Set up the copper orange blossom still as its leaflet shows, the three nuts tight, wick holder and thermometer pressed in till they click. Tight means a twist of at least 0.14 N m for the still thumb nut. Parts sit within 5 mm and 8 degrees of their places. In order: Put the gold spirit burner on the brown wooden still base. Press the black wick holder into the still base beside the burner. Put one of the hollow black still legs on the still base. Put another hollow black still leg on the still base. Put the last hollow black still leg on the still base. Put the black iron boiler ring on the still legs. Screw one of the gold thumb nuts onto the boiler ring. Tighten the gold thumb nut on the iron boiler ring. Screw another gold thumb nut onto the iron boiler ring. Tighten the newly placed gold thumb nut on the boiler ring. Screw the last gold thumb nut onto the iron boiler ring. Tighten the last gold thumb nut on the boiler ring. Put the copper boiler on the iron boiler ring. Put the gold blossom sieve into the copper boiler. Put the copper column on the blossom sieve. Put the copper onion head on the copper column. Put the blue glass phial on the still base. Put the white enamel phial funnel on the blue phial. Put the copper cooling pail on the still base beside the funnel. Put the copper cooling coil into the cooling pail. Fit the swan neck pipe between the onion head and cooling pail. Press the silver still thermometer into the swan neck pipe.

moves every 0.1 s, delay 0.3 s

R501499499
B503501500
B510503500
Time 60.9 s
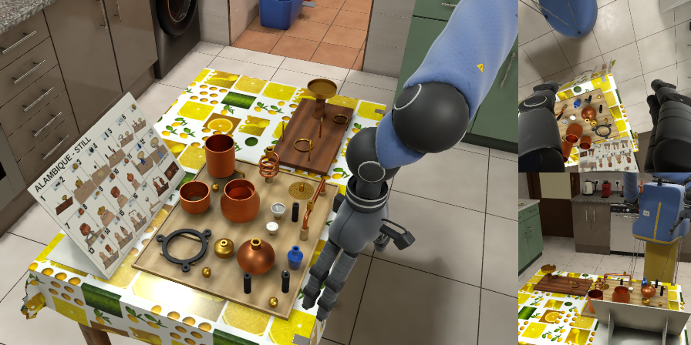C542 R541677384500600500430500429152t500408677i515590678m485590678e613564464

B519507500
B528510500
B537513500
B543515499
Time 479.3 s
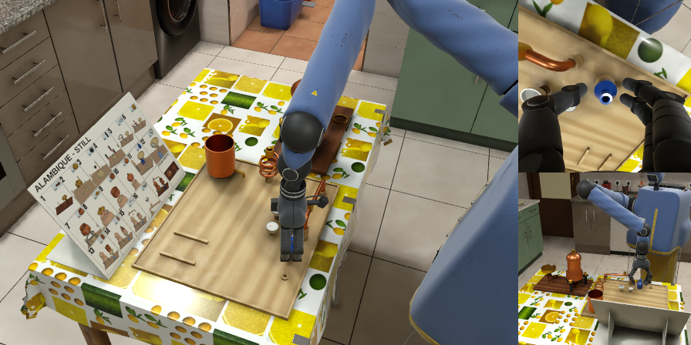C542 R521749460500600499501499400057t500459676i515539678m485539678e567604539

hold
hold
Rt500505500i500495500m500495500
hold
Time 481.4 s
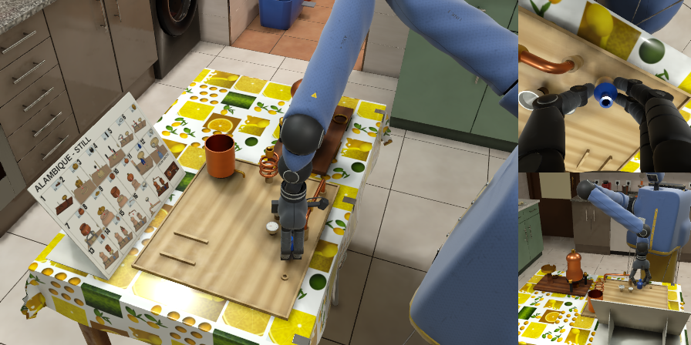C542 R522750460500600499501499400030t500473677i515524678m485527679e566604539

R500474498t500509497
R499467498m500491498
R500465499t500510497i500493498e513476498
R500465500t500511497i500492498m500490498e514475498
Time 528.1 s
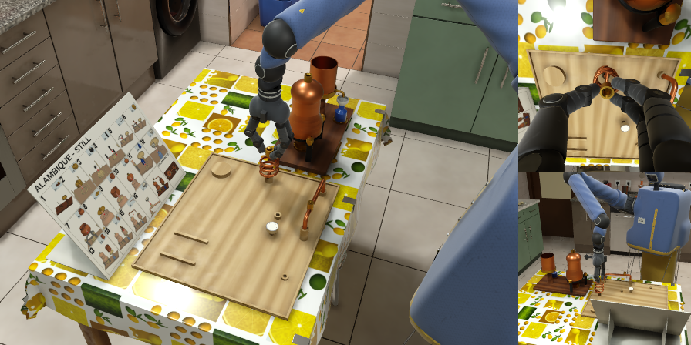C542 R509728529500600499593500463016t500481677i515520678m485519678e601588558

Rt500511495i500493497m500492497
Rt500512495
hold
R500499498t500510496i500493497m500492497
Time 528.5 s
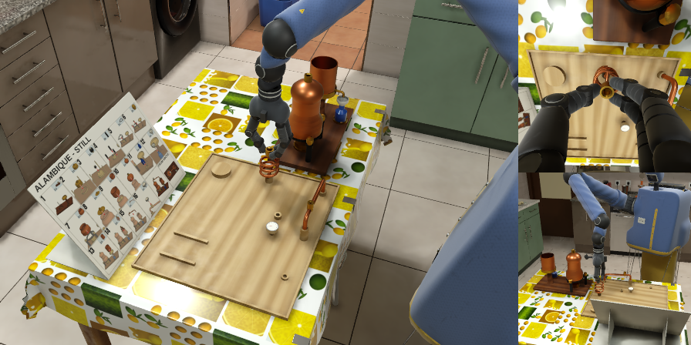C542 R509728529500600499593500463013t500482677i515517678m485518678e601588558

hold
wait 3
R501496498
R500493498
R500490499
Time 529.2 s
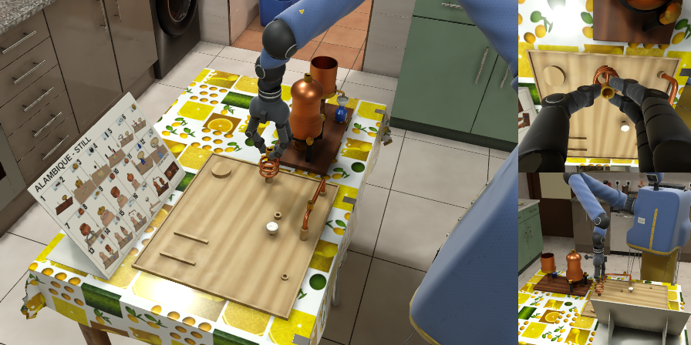C542 R509728529500600499593500463010t500484676i515517677m485517678e601588558

R500488499
R500486499
R500485499t500512496i500492498m500491497
R500484498t500513495i500491497m500490496
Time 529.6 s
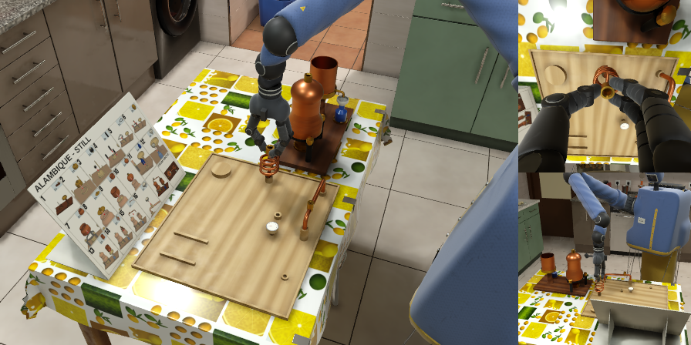C542 R509726529500600499593500463010t500484676i515517677m485517678e602587557

R500482498t500514494i500489496m500488496
R499476498e503487494
R499470499e505484492
R499466499e507484492
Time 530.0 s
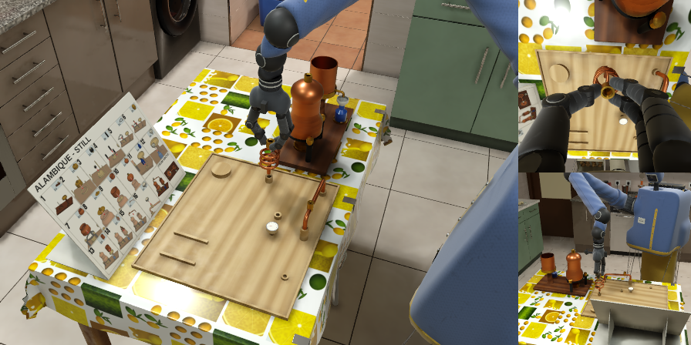C542 R509720529500600500593500463010t500485676i515517678m485517678e604584557

R499466500
R500467505
R502470511
R503471518
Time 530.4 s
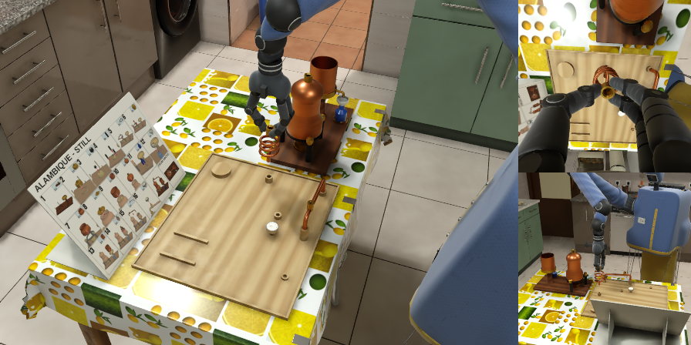C542 R508707529499600500593500463010t500485676i515517678m485517678e607576554

R504472525
R504473531e511489496
R504476534
R503474535
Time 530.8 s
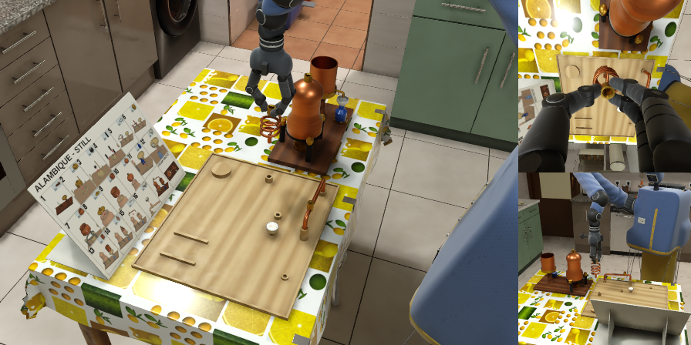C542 R509694536499600499593500463010t500485676i515517678m485517678e613570552

R504475535e507505508
R505476535e507507509
R507479533e505501503
R509479532
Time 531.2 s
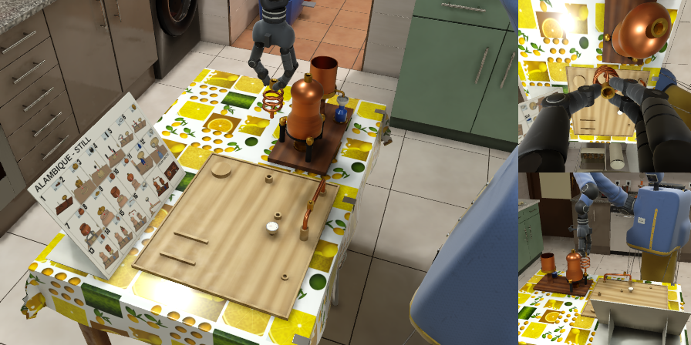C542 R511683552500600499593500463010t500485676i515517678m485517678e619566551

R511480531
R514483529
R516486529
R517489528501500499500
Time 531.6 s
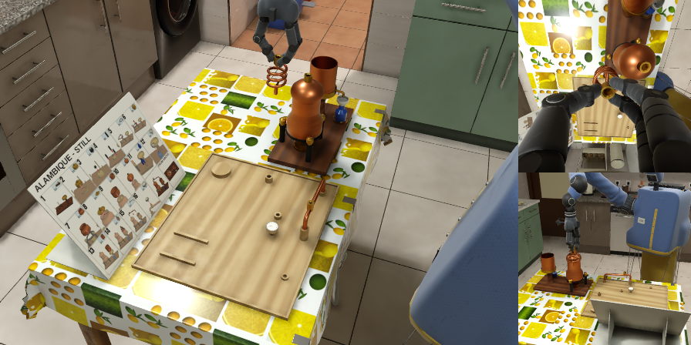C542 R515674567500600499593500463010t500485676i515517678m485517678e624566553

R519490527
R521492526e512498502
R523494524e514498503
R526495523
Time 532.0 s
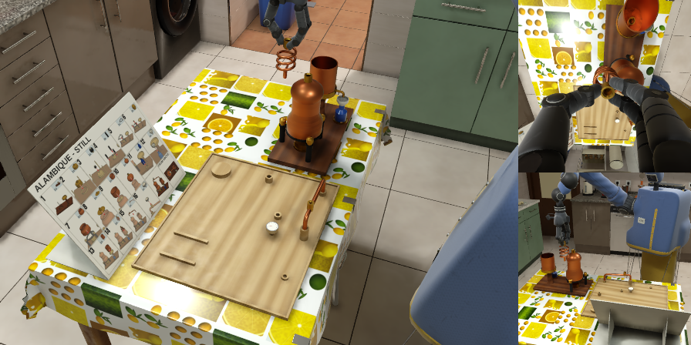C542 R522669581500600499593500463010t500485676i515517678m485517678e629565554

R529496523
R530498523
R530499522
R529498521
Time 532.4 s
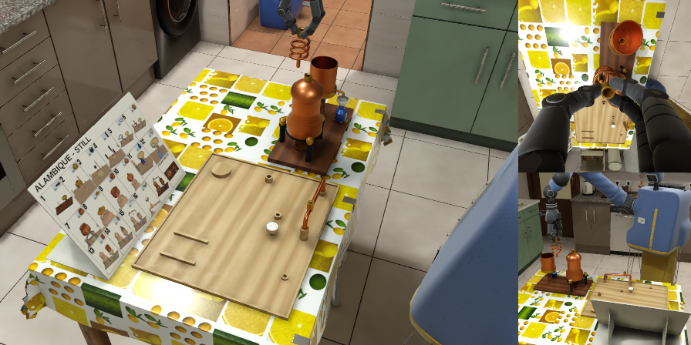C542 R533667592500600499593500463009t500485676i515517678m485517678e637563556

R526497520e515501503
R521498517
R516501512
R510504507
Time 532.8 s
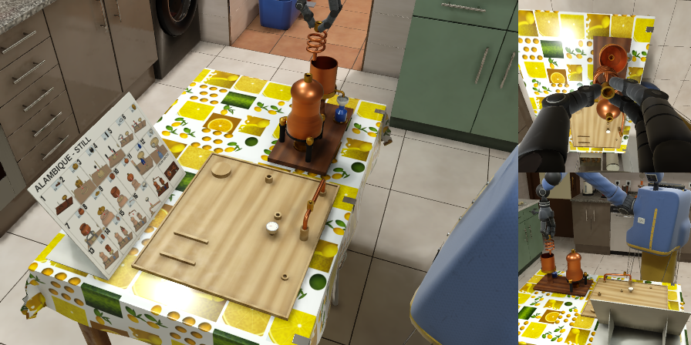C542 R545667602500600499593500463009t500485676i515517678m485517678e647564559

R505506502
R501506499
R500505499
hold
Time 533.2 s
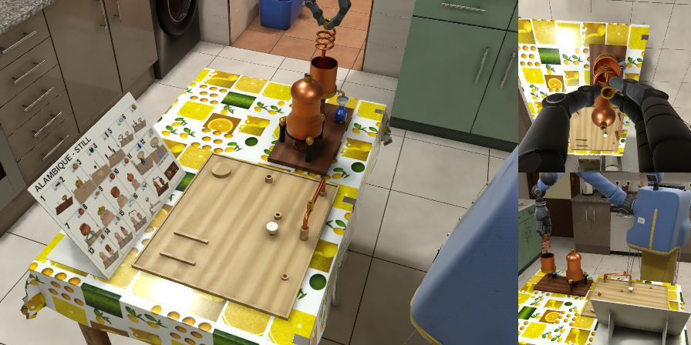C542 R552669608500600499593500463009t500485676i515517678m485517678e652565560

hold
hold
R500498498
hold
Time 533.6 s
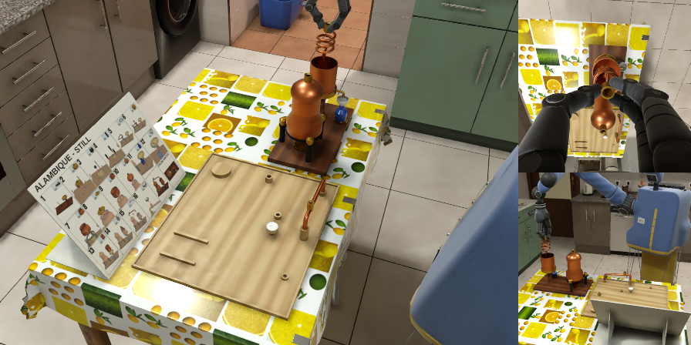C542 R553671609500600500593500463009t500485676i515517678m485517678e652566561

R500501498
R500504498
R500507498499500499500
R500508498
R500509498499500499500
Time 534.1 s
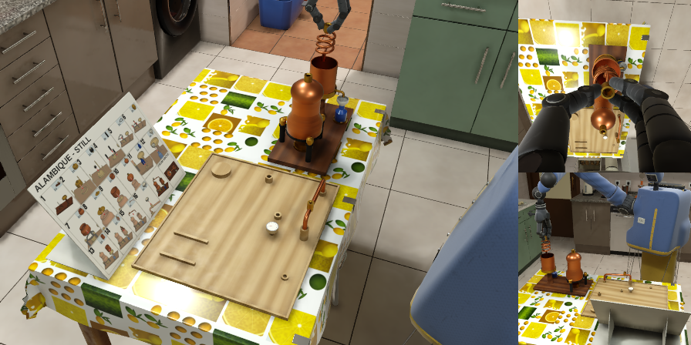C542 R552672609500600500593500463009t500485676i515517678m485517678e652566561

R501510498500500499500
R501511498
R501511498e499513509
R500510498t500513495m500487495e499516511
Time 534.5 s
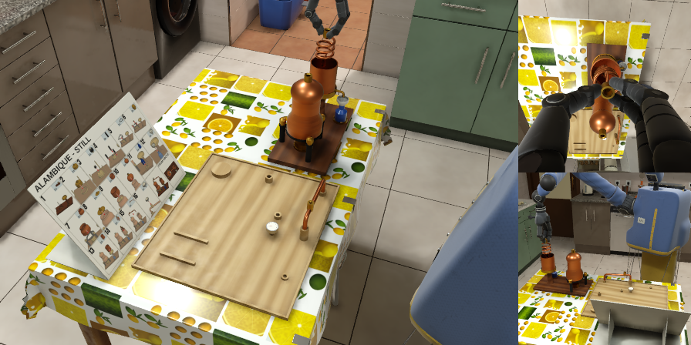C542 R553677608502600498593498463009t500485676i515517678m485517678e651568562

R500510498e499516511
R500510498
R500510498
R500509497
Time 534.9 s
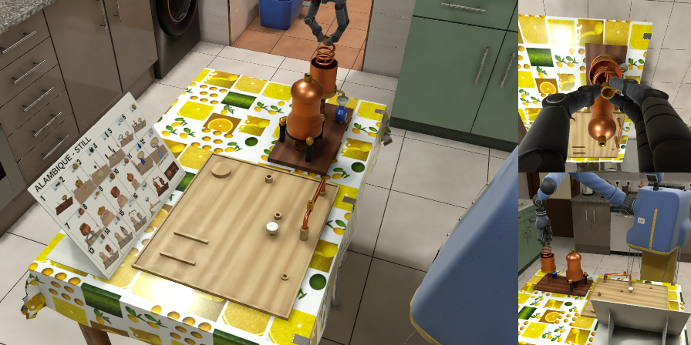C542 R553683608502600498593497463009t500485676i515517678m485517678e651572565

R500509498
R500507499
R500505499
R500501498500500500500
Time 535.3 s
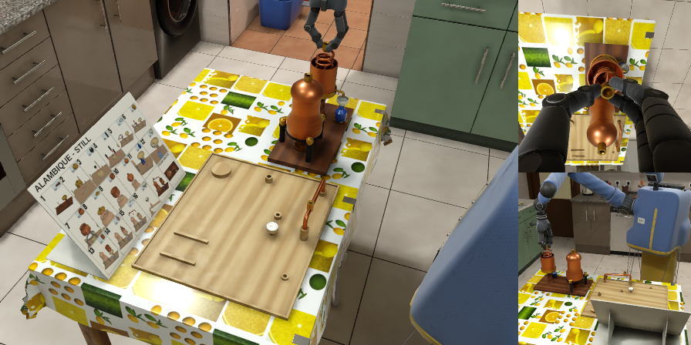C542 R553688608502600498593497463009t500485676i515517677m485517678e652576568

hold
hold
hold
R500499499
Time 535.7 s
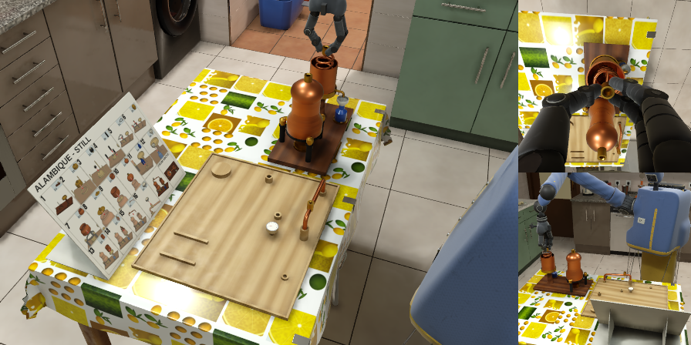C542 R553691608502600498593497463009t500485676i515517677m485517678e651578569

R499501500
R499502500
R500502499
R500502498
R500502498
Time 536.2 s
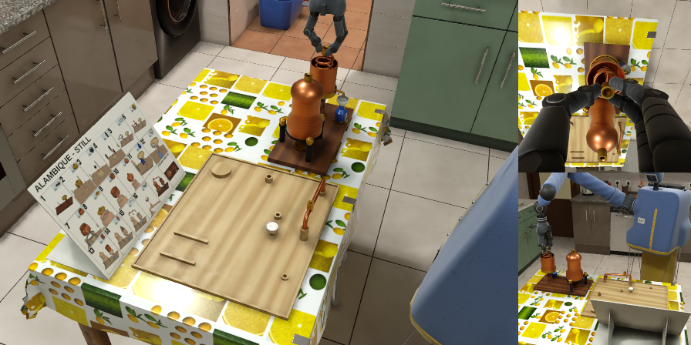C542 R553691609502600498593497463009t500485676i515517677m485517678e651578569

R500503498
R500503499
R501503499
R501502499
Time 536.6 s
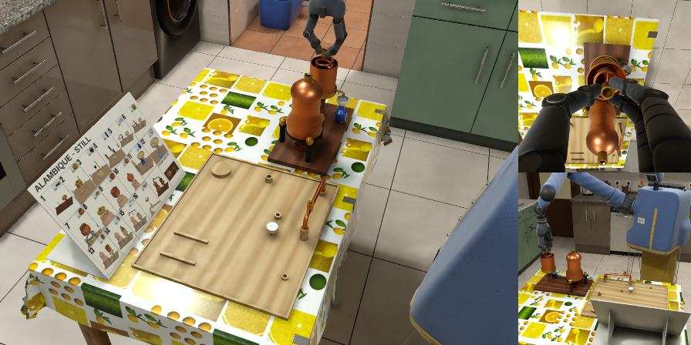C542 R553693609502600498593497463009t500485676i515517677m485517678e651579570

R500502498
R500502498
R500502498
R500501498
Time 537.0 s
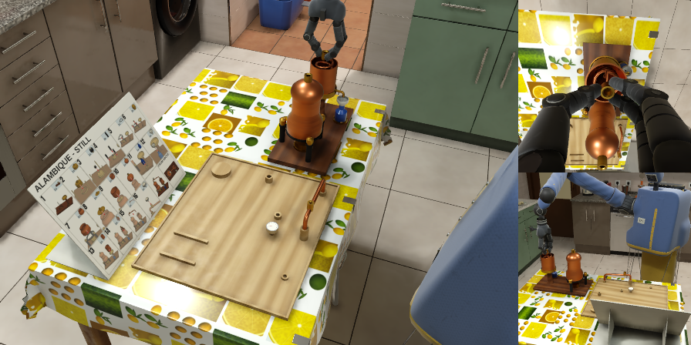C542 R553695609502600498593497463009t500485676i515517677m485517678e651580570

R500500498
hold
hold
hold
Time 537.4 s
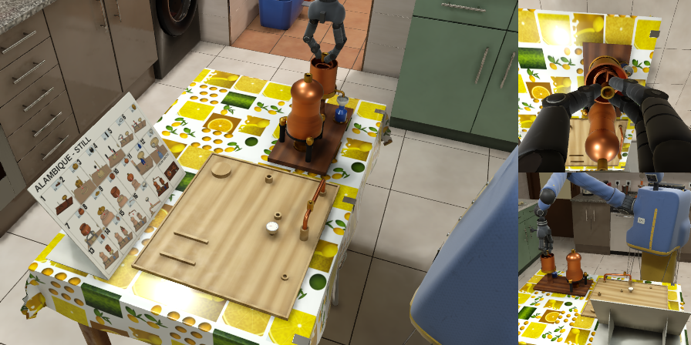C542 R553697609502600498593497463009t500485676i515517677m485517678e651581571

R500499499
R500500499
R500500498
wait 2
Rt500509496i500491497m500491496
Rt500503499i500497499m500497499
Rt500499500i500501500m500501500
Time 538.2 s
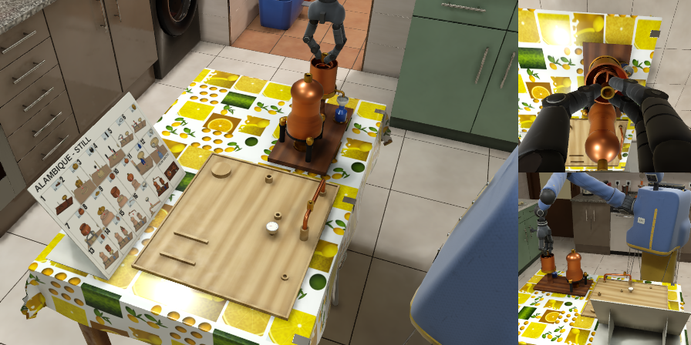C542 R553697608502600498593497463009t500485676i515517677m485517678e651581571

Rt500498500i500502500m500502500
Rt500497500i500503500m500503500
R500500499t500496500i500504500m500504500
Rt500489500i500511500m500510500
Ri500508500m500507500
Rt500494500i500504500
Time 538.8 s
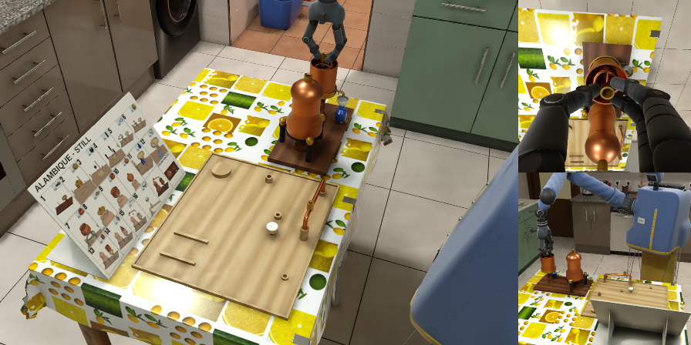C542 R553698609502600498593497463016t500481677i515519678m485520678e651582571

hold
hold
hold
R500495498
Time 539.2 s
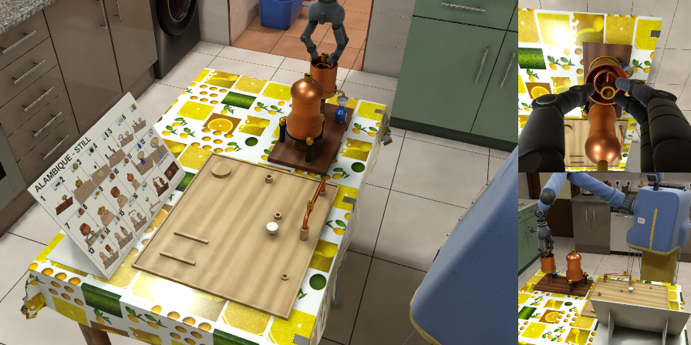C542 R553698609502600498593497463033t500472677i515527678m485527678e651582571

R501491498
R501486498
R500483498
R499478498
R500475498e496489493
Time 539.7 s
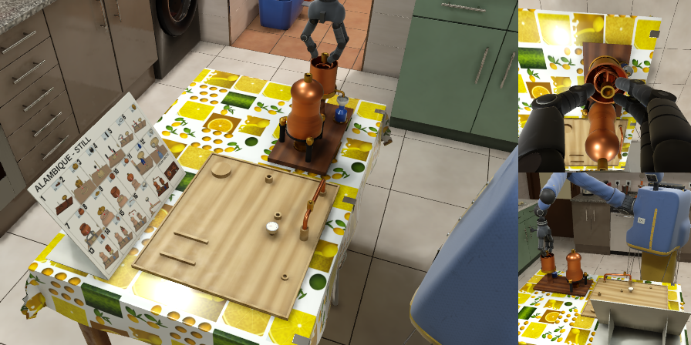C542 R553696609502600498593497463033t500472677i515527678m485527678e651581571

R499471496
R498469493
R497476483
R497484473
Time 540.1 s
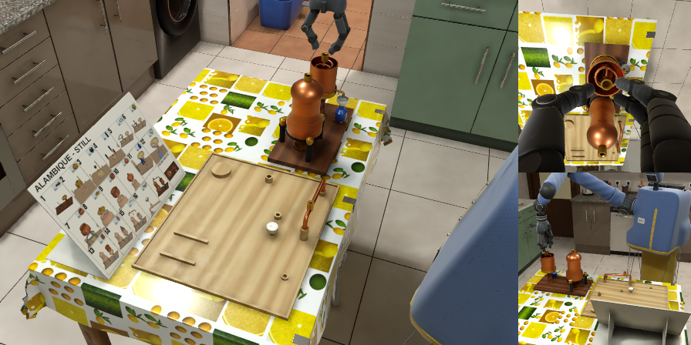C542 R553688608502600498593497463033t500472677i515527678m485527678e652577568

R496493462
R495498453500500500500e505497498
R494499447e504496498
R493498444500500501500e502497498
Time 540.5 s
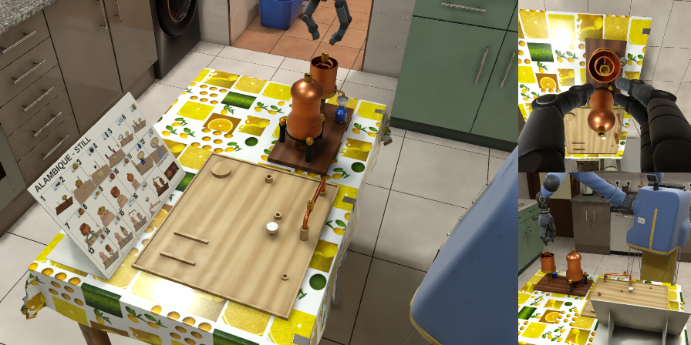C542 R552678602502600499593498463033t500472677i515527678m485527678e653571565

R493500442e501498499
R494501442e498499499
R493501444e495500499
R493502445499500501500e493500499
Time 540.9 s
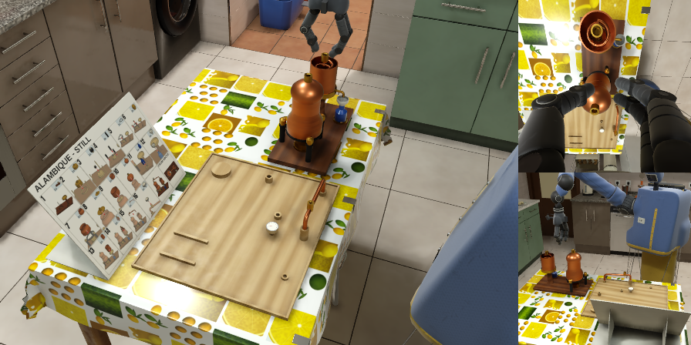C542 R549677580501600500593499463033t500472677i515527678m485527678e655569563

R494505446
R495508447
R495515448498499501500
R494520449497499501500e484509504
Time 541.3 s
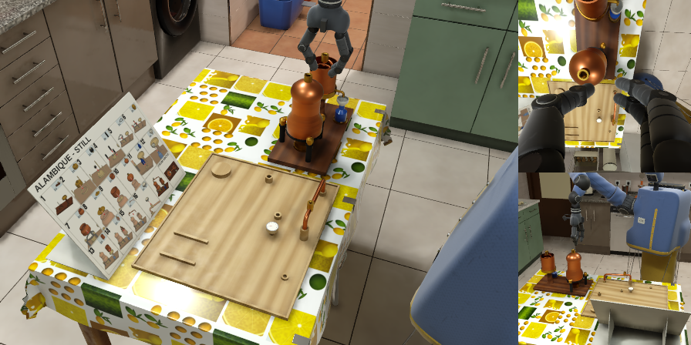C542 R546678555501600500593500463033t500472677i515527678m485527678e653567561

R495523451497500501500e482511505
R496526451497500501500e480514507
R496528452496500501500e478516507
R496529452496500501500e476517506
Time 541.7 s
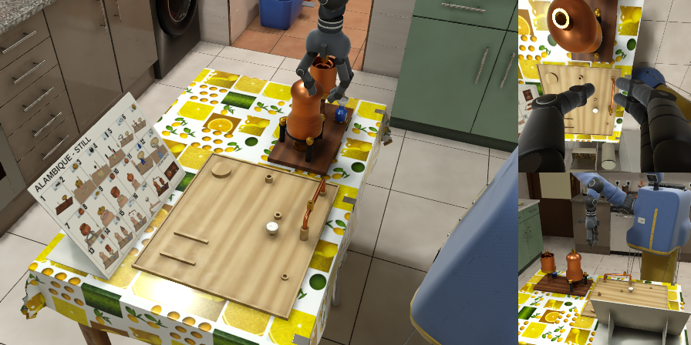C542 R544685533499600499593500464033t500472677i515527678m485527678e646568561

R496529454497500501500e474518505
R496529457497500501500e473519505
R496530465497499501500e475520506
R497529475497500501500e479521507
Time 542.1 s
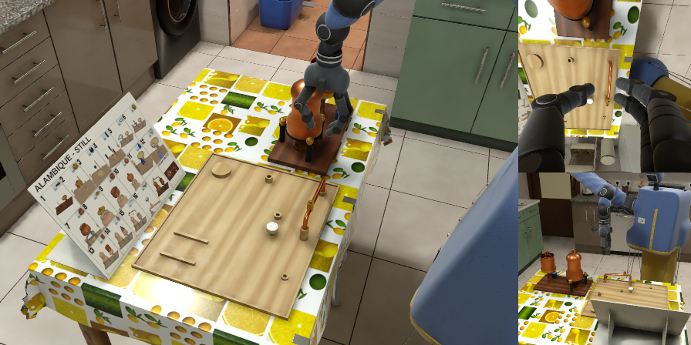C542 R542697512498600495593500463033t500472677i515527678m485527678e635573562

R498527483498500501500e483519507
R499525489e486518506
R500526492e487519506
R500527495e488520507
